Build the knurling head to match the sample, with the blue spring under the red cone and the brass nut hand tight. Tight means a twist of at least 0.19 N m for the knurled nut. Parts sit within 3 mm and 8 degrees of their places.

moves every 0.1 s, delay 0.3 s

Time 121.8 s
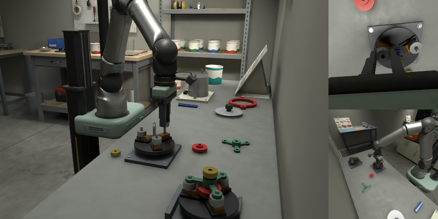C519 R502586463500600500468500405028e464486535

R500505500
hold
hold
R500500500500500500510
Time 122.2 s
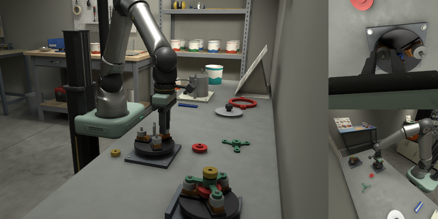C519 R502592463500600500468500405028e465487533

R500500500500500500508
hold
hold
R500495500
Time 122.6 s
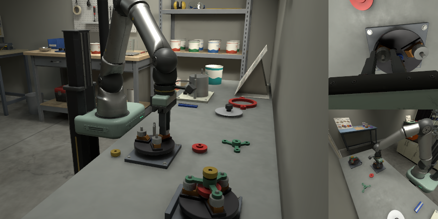C519 R502592463500600500468500405036e465488532

R501485500
R506477500500498500500
R516475500500495500500
R529486499500493500518
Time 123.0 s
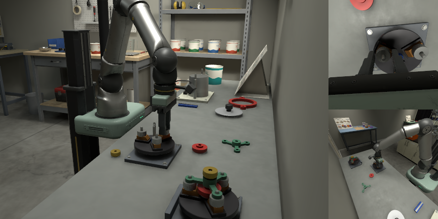C519 R502591463500600500468500405036e465487533

R542507499500490500500
R549525499500488500500
R547535499500488500500
R537535500500490500500
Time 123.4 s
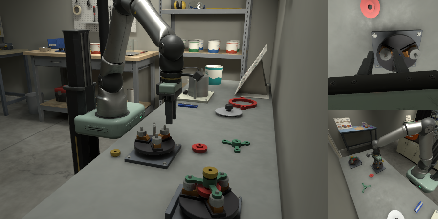C519 R509582463500600500474500403053e466487534

R522528500500494499500
R511517500
hold
R501501500
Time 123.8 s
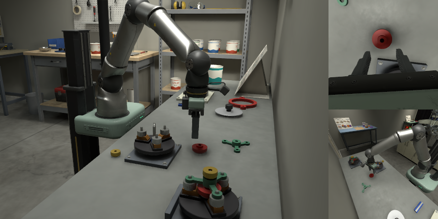C519 R529596463499600500491500400054e478496526

hold
hold
R500505500
R499509500
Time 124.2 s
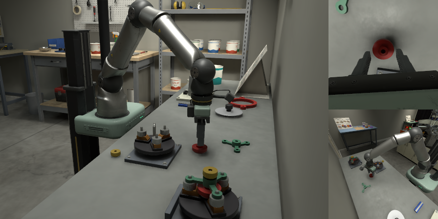C519 R531600463500600500493500400054e480498524

R500510500
R500508500
R500505500
R500502500
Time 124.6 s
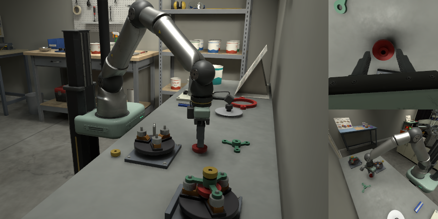C519 R531602463500600500493500400054e480499524

hold
R500500500500500501460
R500500500500500501460
R500500500500500500460
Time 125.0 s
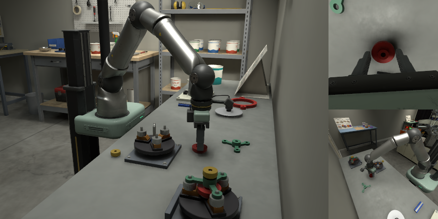C519 R531604463501600500493500400054e481500523

R500500500500500500490
R500500500500500500490
R500500500500500500490
hold
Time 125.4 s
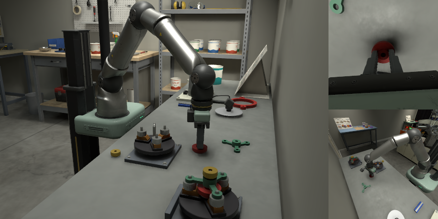C519 R531604463500600500493500400023e481500523

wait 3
R499491500
R497480500500499500500
R491464499500496500500
R483453497500493500500
R472451495500492500500
R463457493500491500500
